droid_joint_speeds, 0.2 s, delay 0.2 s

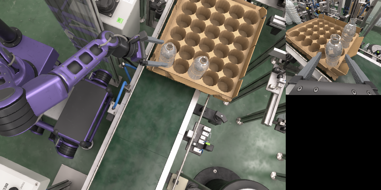R joints -151 -47 -105 127 -129 41 -78, 507 297 145, 68 41 -61, 52 -85 0, 80. Torso joints 54. Camera 578 -57 1048, -8 19 -98, 92 40 0

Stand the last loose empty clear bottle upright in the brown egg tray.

[0.54, 0.33, 0.50, 0.28, 0.24, -0.16, 0.02, 0.00, 0.000]
